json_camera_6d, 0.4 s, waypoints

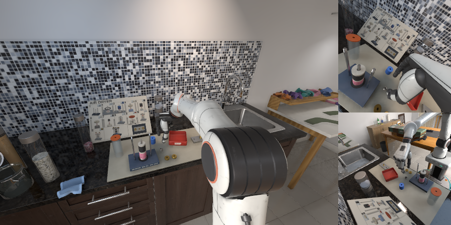R -45 140 822, -12 91 41, -43 -41 80, 30, tips 21 31 176, 22 102 178, 9 62 105, -14 57 94, -30 56 85. Camera 618, 0 -89 -46
{"arm": {"position": [-0.045, 0.140, 0.822], "rotation": [-0.895, 0.082, -0.439, -0.431, -0.415, 0.801], "gripper": 0.030, "thumb": [0.021, 0.031, 0.176], "index": [0.022, 0.102, 0.178], "middle": [0.009, 0.062, 0.105], "ring": [-0.014, 0.057, 0.094], "little": [-0.030, 0.056, 0.085]}}

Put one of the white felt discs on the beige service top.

{"arm": {"position": [-0.059, 0.098, 0.789], "rotation": [-0.820, -0.048, -0.570, -0.513, -0.379, 0.770], "gripper": 0.030, "thumb": [0.021, 0.031, 0.176], "index": [0.021, 0.102, 0.178], "middle": [0.008, 0.061, 0.106], "ring": [-0.014, 0.058, 0.094], "little": [-0.030, 0.056, 0.085]}}
